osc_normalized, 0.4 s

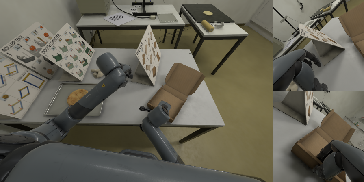R 413 -93 750, 4 -2 -100, 90 -43 4, 3, tips 17 36 123, 24 56 124, 6 55 124, -13 54 121. L 513 132 902, 0 0 -100, -99 14 0, 33, tips 17 -13 124, 27 -80 125, 6 -44 75, -13 -41 66. Base. Camera 121 11 1362, 57 9 -82, 15 -99 0

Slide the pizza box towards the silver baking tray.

[0.000, 0.000, 0.000, 0.000, 0.000, 0.000, 0.84, -0.016, -0.141, 0.052, 0.006, 0.088, 0.032, 0.000, 0.057, 0.024, 0.001, 0.035, 0.010, 0.000, 0.000, 0.000, 0.000, 0.000, 0.000, 0.32, 0.000, 0.000, 0.000, 0.000, 0.000, 0.000, 0.000, 0.000, 0.000, 0.000, 0.000, 0.000, 0.000, 0.000, 0.000]
